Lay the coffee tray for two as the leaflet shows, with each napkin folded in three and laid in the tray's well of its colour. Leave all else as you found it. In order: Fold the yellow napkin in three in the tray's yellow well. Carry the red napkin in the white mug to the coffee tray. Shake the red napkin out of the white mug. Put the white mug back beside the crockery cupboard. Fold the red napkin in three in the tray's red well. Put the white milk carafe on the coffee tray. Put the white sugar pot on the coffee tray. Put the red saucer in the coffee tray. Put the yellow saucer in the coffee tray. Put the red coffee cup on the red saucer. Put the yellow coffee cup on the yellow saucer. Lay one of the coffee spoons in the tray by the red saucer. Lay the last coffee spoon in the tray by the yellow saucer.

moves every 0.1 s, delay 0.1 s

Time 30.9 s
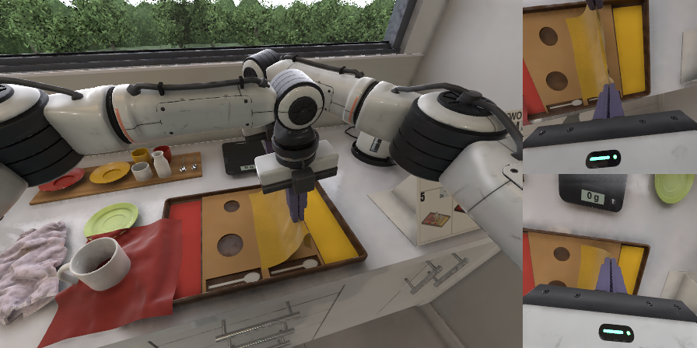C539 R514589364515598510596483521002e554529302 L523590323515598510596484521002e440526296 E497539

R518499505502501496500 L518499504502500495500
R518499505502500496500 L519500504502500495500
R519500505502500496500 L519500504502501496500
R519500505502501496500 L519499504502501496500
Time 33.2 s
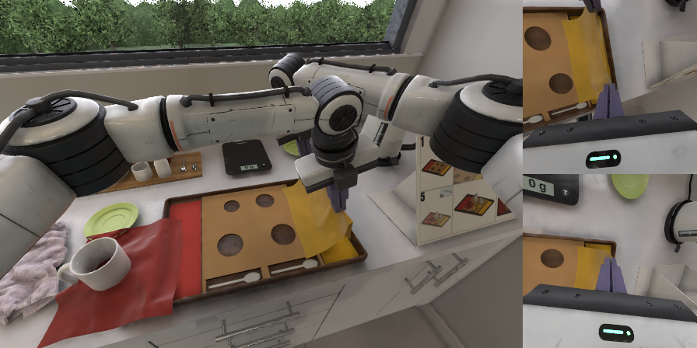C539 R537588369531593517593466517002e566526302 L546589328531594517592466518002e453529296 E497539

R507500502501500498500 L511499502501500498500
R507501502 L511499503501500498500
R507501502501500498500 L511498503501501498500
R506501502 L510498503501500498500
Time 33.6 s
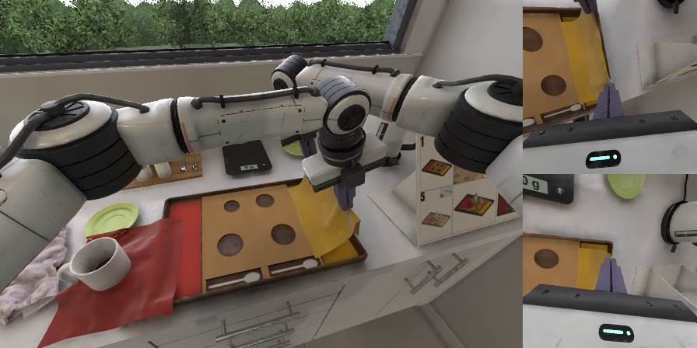C539 R540588370533592518592464517002e567526302 L551588330534592518592463517002e456529295 E497539

R504500502501500499500 L508499502500500498500
R503500501 L505500501
hold
hold
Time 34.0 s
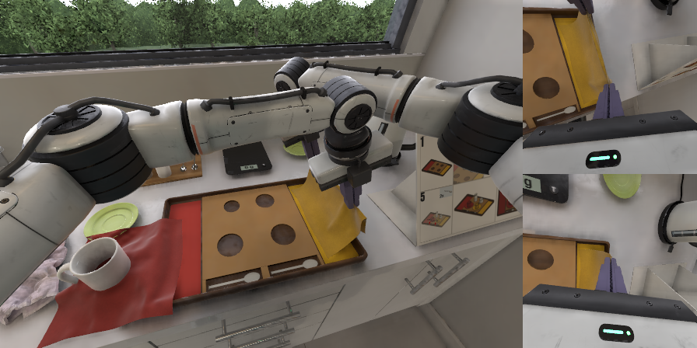C539 R541588371535592519591462516002e568526302 L554588330535592518591462517002e458530295 E497539

hold
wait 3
R500501500 L500501500
R501503501500500499500 L500503500
R501506501 L499506499500500499500
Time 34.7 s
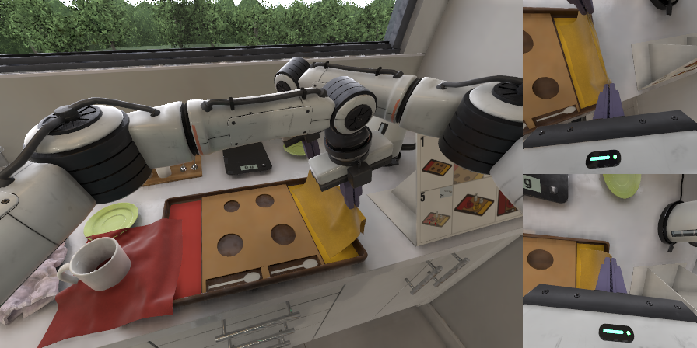C539 R541589371535592519591462516002e568526302 L554588330536592518591462517002e458530295 E497539

R500507500 L498509499
R500508500501500499500 L497511499501500499500
R501509501 L497511499
R501509501500500499500 L498510499
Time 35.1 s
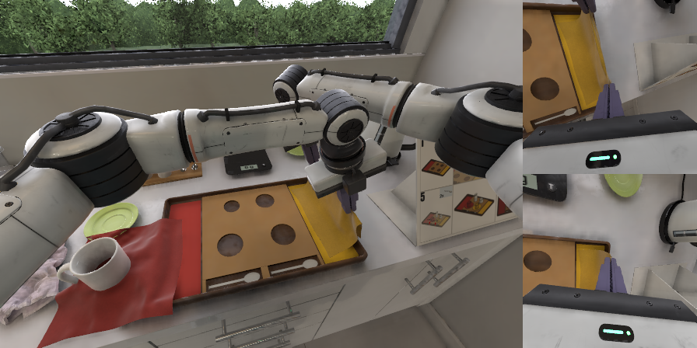C539 R542592371536591520591461516002e568528302 L553593330537591519590460516002e455533296 E497539

R500508501 L497510499500500499500
R499508500500500498500 L497510499
R498509500501501498500 L496510499500501498500
R497509500501501497500 L495509499500501497500
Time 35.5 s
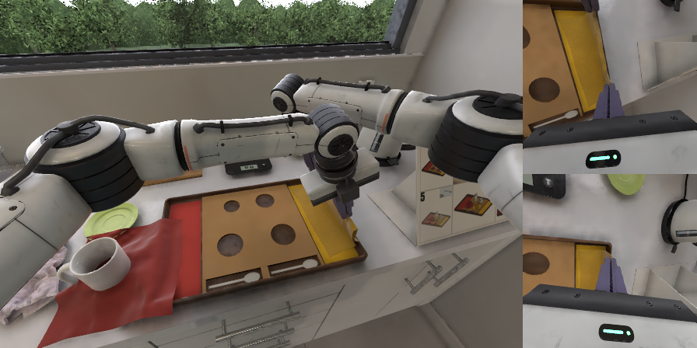C539 R541596371538590519590459516002e566530303 L551597330538590519590459516002e452535297 E497539

R496508500501500496500 L495508500501500496500
R494508499501500496500 L495508499501500496500
R494508498501500496500 L494508498501501496500e485504502
R494508498501500496500 L494508498500501496500
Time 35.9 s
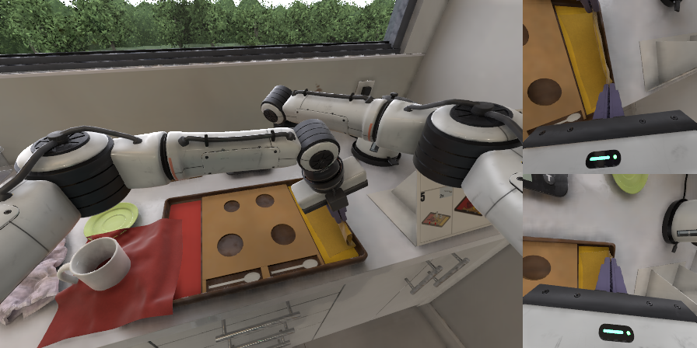C539 R539600371543588520587453515002e561532303 L549601329544588520587453514002e446538297 E497539

R493507498501501496500 L493508498500501496500
R493507498501501496500 L493507498501500496500
R493506499501500496500 L493506498501500496500
R493507499501500497500 L493507498501501497500
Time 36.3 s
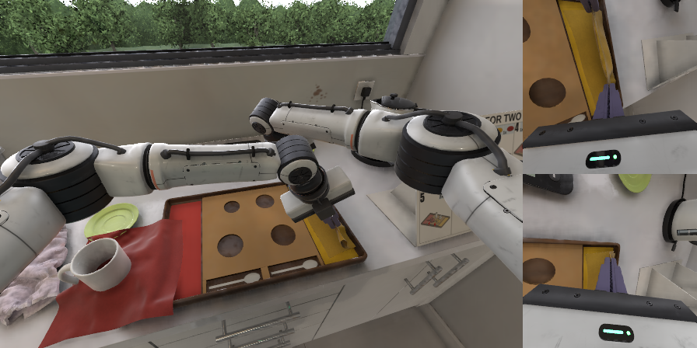C539 R534606370548585522584448515002e554538303 L544607329549585522584448515002e438545296 E497539

R493507499501500497500 L493507498501501497500
R493507498501500496500 L493507498500500496500
R493507498501500496500 L493507498500500496500
R493508499501500497500 L494508499501501497500
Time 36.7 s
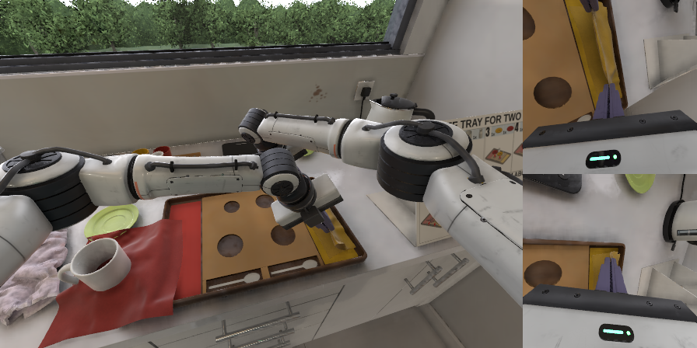C539 R531609369553582523581444514002e548541302 L541610328553582522581443514002e432548295 E497539

R494508499501500498500 L494509498501501498500
R495508499501500498500 L495508498500500498500
R495508499501500498500 L495507499500500498500
R496506499 L496505499
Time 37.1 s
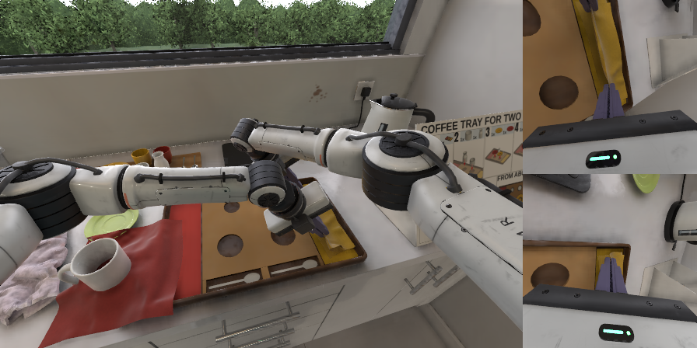C539 R528613368555580524580441513002e544544301 L539614327556580522580441513002e428551294 E497539

R497503500500500499500 L497504500500500499500
L499502500
R500501500
hold
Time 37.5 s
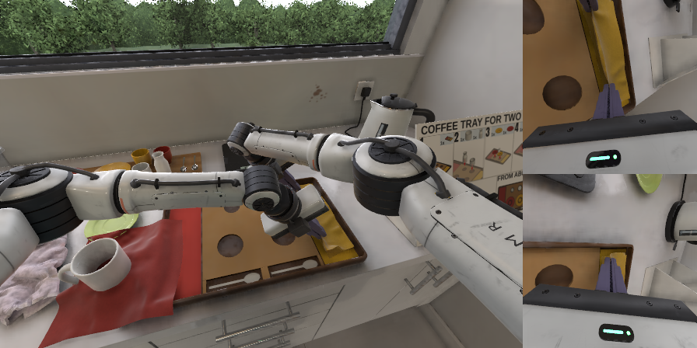C538 R527614368556579524579440513002e542545301 L538615327557579522579440513002e427552294 E497539

hold
R500500500500500500515 L500500500500500500514
R500500500500500500512 L500500500500500500512
hold
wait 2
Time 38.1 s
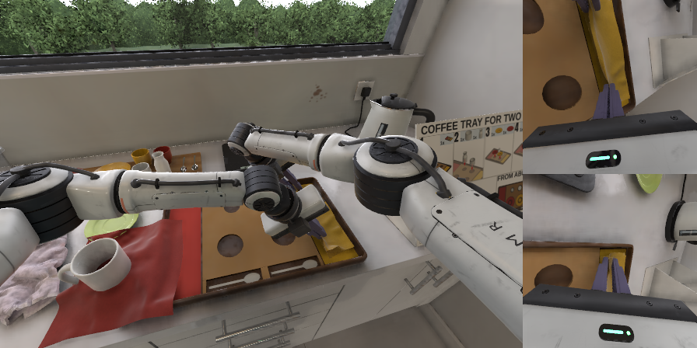C539 R528613368556579524579440513014e542545301 L538615327556579522579440513002e427552294 E497539

hold
hold
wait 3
R498500500 L499499500
R496498499500500500504 L497497500500500500504
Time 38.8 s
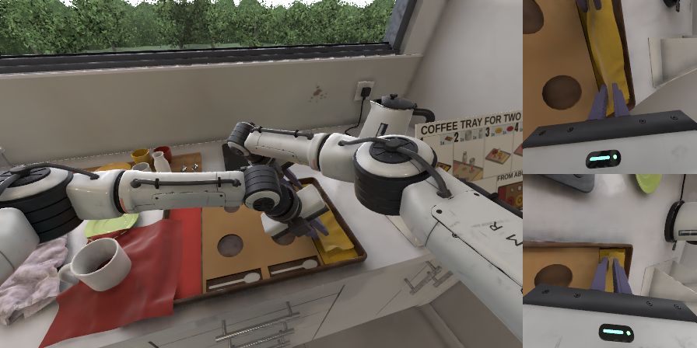C538 R528613368556579524579440513014e542545301 L538615327557579522579440513014e427552294 E497539

R494494498500501501500 L494492499e494492500
R492490498 L492489498500500501500
R492487499500500501500 L491489498
R491487499500500501504 L491489498500500501508
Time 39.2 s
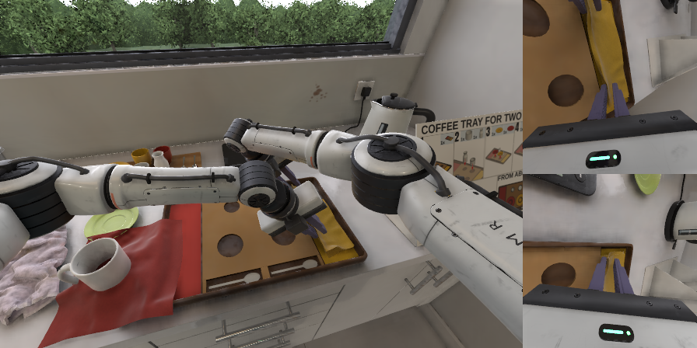C539 R525610367556580523580441512018e540543301 L535611326556580523580441513018e424548294 E497539

R491488499500500502500 L492488498500500501500
R491489498 L493489498
R494491498 L494492499500500501500
R496495499 L496496499
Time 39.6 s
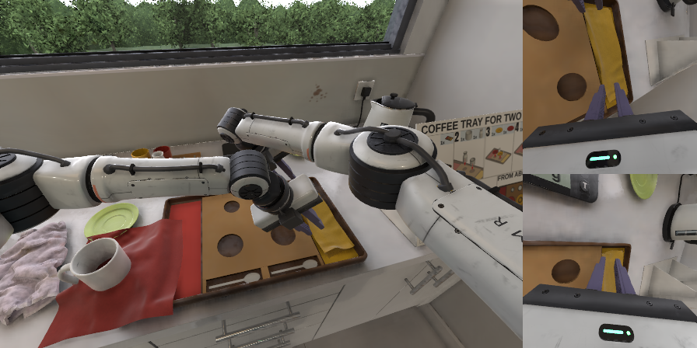C539 R521605367554581523581443513022e538541300 L532606326555580523580442513022e421546293 E497539

R499498500
hold
L500500500
hold
R500500500500500501500 L500499500
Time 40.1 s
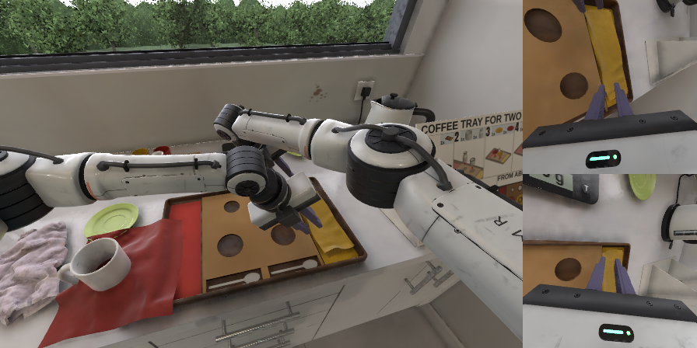C539 R520604367554581523581443513022e538540300 L531605325555581523580442513022e421545293 E497539

R500499499 L498498500500502501500
R501497499500499502510e510492502 L496497500500505502510
R503495498500498505500e521487505 L493494499500508504500
R504492497500497507514 L490491498500511506514
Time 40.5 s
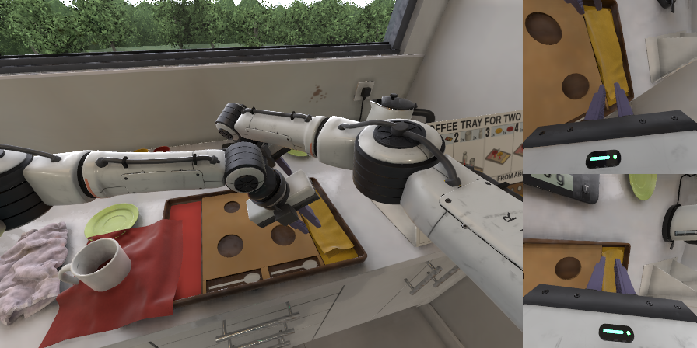C539 R521603366550583524583446514031e543537301 L529604325553582519583445507022e420544293 E497539

R505491495500496507500 L489490497500514507500
R504490495500496508508 L488490497500515507514
R504490496500496508500 L487490498500515507500
R505490496500496508504 L486489500500514507504
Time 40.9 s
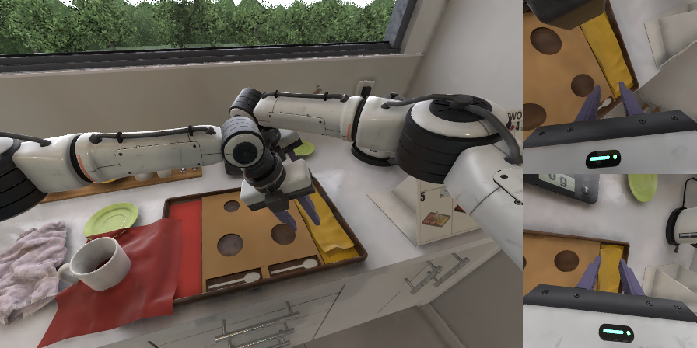C539 R525595364539588526588456517044e558529303 L526596324547588508588454487044e422537295 E497539

R504490496500496508500 L487490497499515507500e506489501
R504490495500496509508 L488489497500515507508
R504490495500496508500 L488489498500515507500
R504490495500496508508 L487489498500515507508
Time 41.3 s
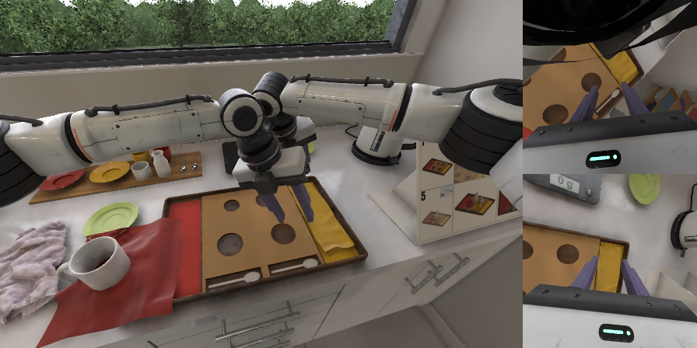C539 R527590362526592529592467523056e571526301 L520591323538592498587463467056e424532296 E497539

R503491494500496508500 L487491498500515507500
R502492493500496508504 L488491499500514507504
R502493492500496508500 L489492500500514508500
R501493491500496508508 L489493500500515507508
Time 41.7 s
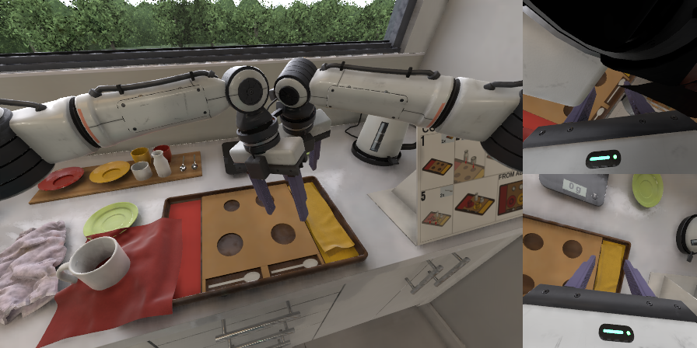C539 R528586360513594530594478528068e582525299 L515587322527596491580472447068e429529296 E497539

R499494489500494506500e521496493 L489493503501515505500
R498495488502492504504 L490494504502515503504
R497496486503491504500 L491495505502515502500
R497497485504490504508 L492495506501515503508
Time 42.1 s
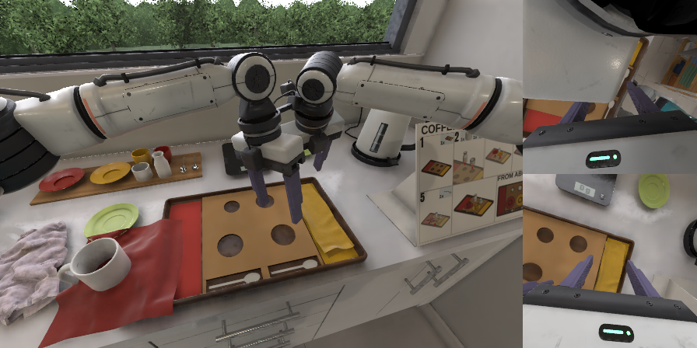C539 R526588354502595530592487537080e590528297 L509588322520598491568480429080e429530294 E497539

R497497486505491504500 L492495506500515503500
R497499485504492503504 L494496505501516502504
R496500484503492503500 L494497505501516502500
R495499483503491503508 L494497506502515503508
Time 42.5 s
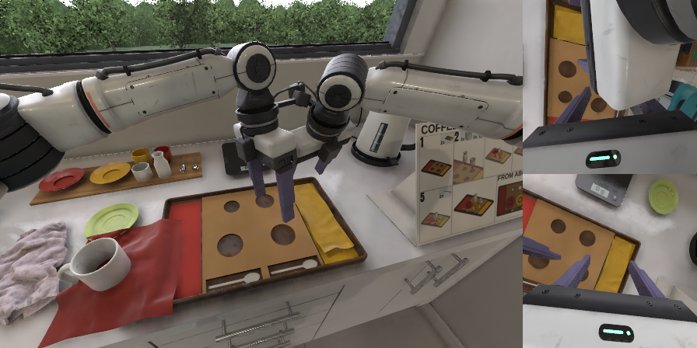C538 R525587348491594533587491548092e598530293 L506586324515598490549484414092e431530294 E497539

R495499483503491503500 L494496507502515503500
R494499483503491503504 L494496507502515503504e508494499
R497499485503492503500e514502490 L493497505501516503500e507494499
R497499484503493504504 L494497505502516502504e505496500
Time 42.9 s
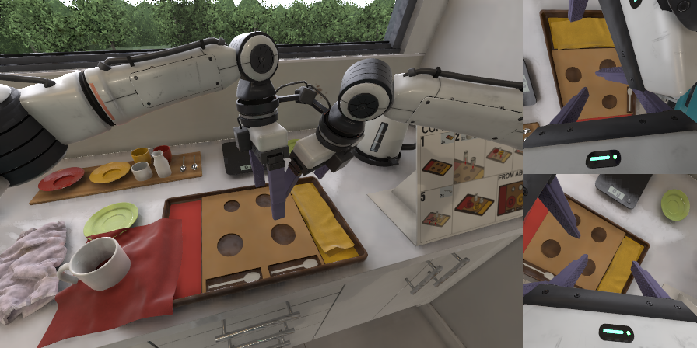C539 R525583341482592535582494557104e606528288 L505581328509599491526489404104e434525296 E497539

R497499484502493504500 L494497506503516502500
R497500484502492504508 L494497506503516502508
R497499484502492504500 L494497506503515502500
R497499483501492504504 L494497505503515502504
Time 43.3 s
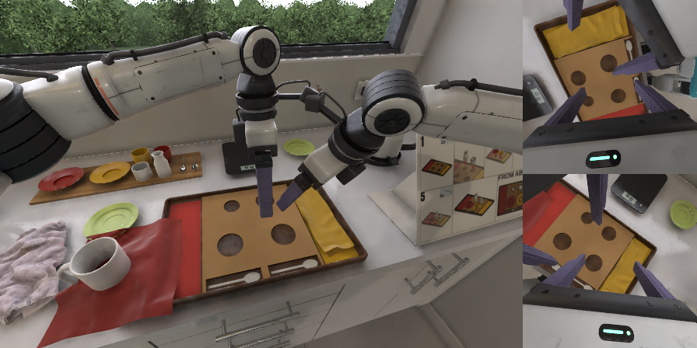C539 R523582334472589536575497566116e612530283 L502580330504600494502493400116e436524296 E497539

R496499483501492504500 L494497505503516502500
R496499484501493504508 L494497506503516501508
R497499485501493504500 L495496506503515501500
R497499486501493504500 L495497505503514501500
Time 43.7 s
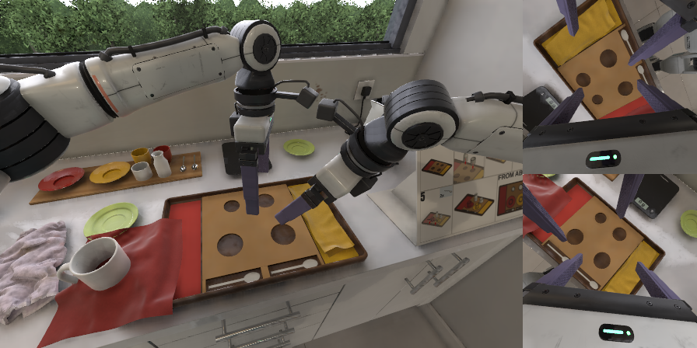C539 R522582326463586534567500574128e617532279 L500578332501600497478498402128e435523296 E497539

R498499489501495503500 L496498503502510501500
R499499493501497502500 L497499502502506501500
L499499501501503501500
hold
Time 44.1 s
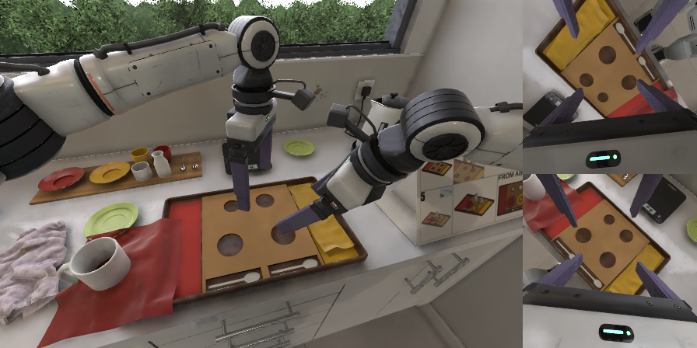C539 R521581323458584533563501578128e620533276 L499577333500600500467500406128e435522296 E497539

hold
hold
hold
B500500506
B500500517
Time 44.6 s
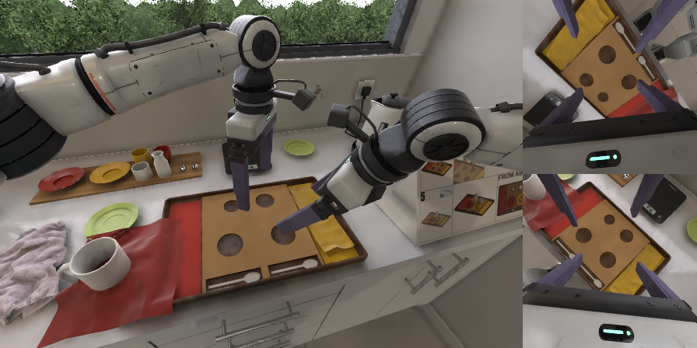C539 R521582323458585533563501578128e619533277 L499577333499600500467500405128e435522295 E497539

B500500530
R498500500 L498500500 B500500541
B500500551
B500500560
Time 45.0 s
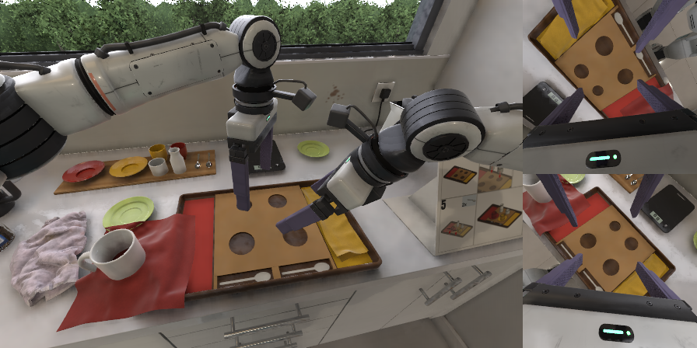C539 R515581325457585531559501580128e614532286 L492577334499600500472500404128e429522292 E497539

L499501500 B500500567
R499500500500499500500 B500500572
B500500575
B500500576
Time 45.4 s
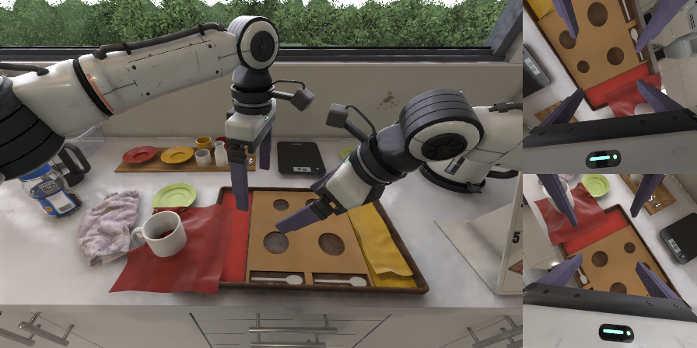C539 R513583325456585530557501582128e612534288 L490579334500600500474500404128e426524290 E497539

B500500574
B500500571
B500500566
B500500559
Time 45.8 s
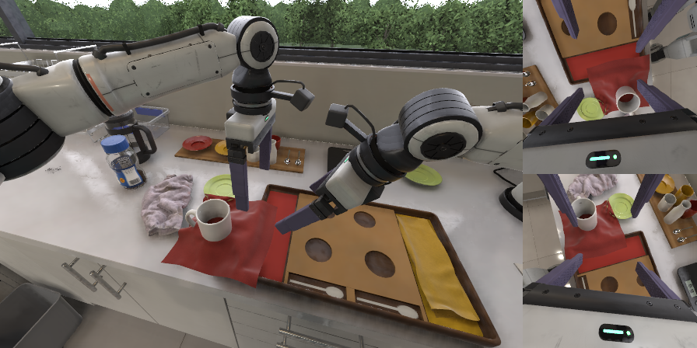C539 R514581326456585530558501582128e613532288 L491577335500600500473500404128e428522292 E497539

R501499500 B500500549
B500500539
R501500500 L501499500 B500500528
B500500516
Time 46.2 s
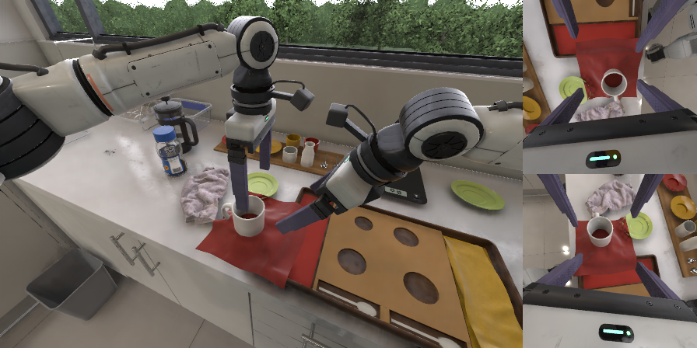C540 R516583323457585532560501580128e615535280 L493579332500600500470500405128e430524292 E497539

R502500499500501500500 L502500500
hold
hold
R499500501
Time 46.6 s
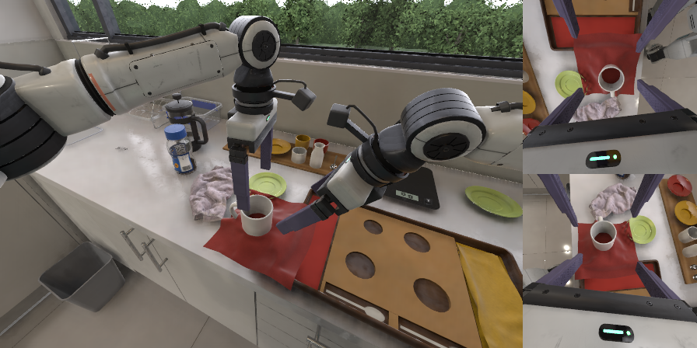C539 R519580318458585533563501578128e618531272 L497576329499600500468500405128e433521291 E497539

hold
hold
hold
R497503501500499501500 L500502500500500500496
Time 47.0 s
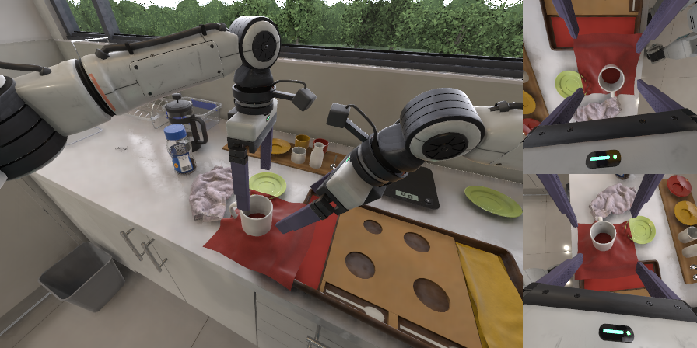C539 R519580319458585533563501578128e617531272 L496576329499600500468500405128e433521291 E497539

R494506503501497502500 L500504500500500500492
R489512505502494503500 L500508499
R485517506503492503500 L499511499500500500484
R482519507503491504500 L499513499
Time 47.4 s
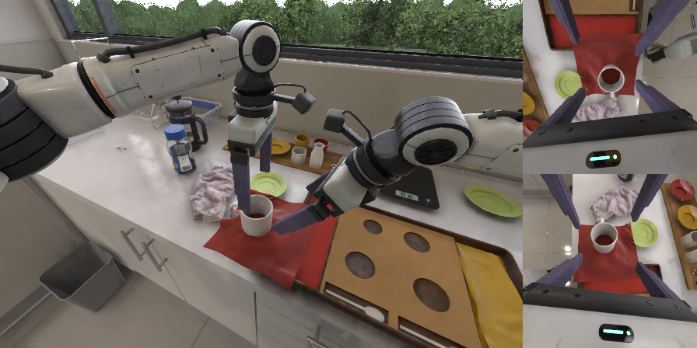C539 R515584320453583532557501582128e617535274 L496578328499600500468500405112e432523291 E497539

R481519508503491505500 L500514499500500499496
R482519508503491505500 L501515499
R484518507503491505500 L500515500500500500496
R485518506503494504500 L500516500
